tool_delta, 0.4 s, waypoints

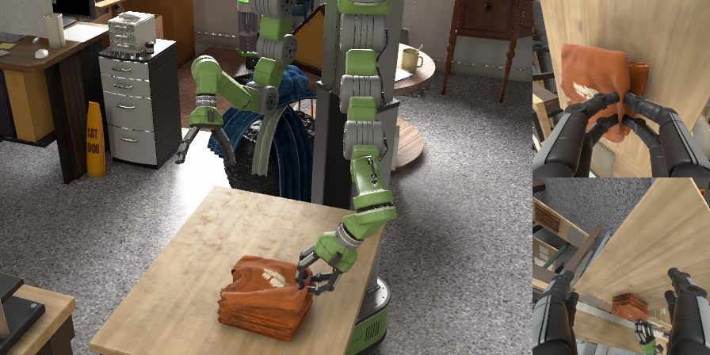R -163 864 1576, 0 84 -55, 92 21 32, 126, tips 18 -74 147, 18 74 147, -18 74 147, -18 -74 147. L 100 925 1121, -51 86 10, 83 52 -20, 0, tips 18 7 145, 18 -8 145, -18 -9 146, -18 7 145. Base. Camera 1024, 0 50 86, 100 -1 0

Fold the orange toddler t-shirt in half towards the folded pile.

R500500500t500500500i500500500m500500500r500500500 L525495483494491483500t500478487i500532480m500536476r500467478 B500500500
